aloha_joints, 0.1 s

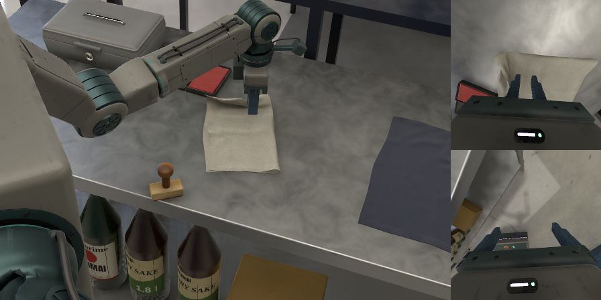R joints 42 0 52 0 -94 0, 724 -239 36, 0 0 -100, 0 -100 0, 110. L joints 31 24 67 20 -99 -34, 641 474 51, 1 1 -100, -41 -91 -2, 22. Torso joints 831. Camera 86 -509 975, 33 65 -69, 91 -42 3
[0.547, 0.415, 1.162, 0.346, -1.721, -0.590, 0.20, 0.737, 0.000, 0.903, -0.001, -1.640, 0.000, 1.00, 0.831]

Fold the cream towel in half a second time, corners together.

[0.440, 0.324, 1.385, 0.271, -1.818, -0.485, 0.20, 0.738, 0.000, 0.902, -0.001, -1.639, 0.000, 1.00, 0.831]
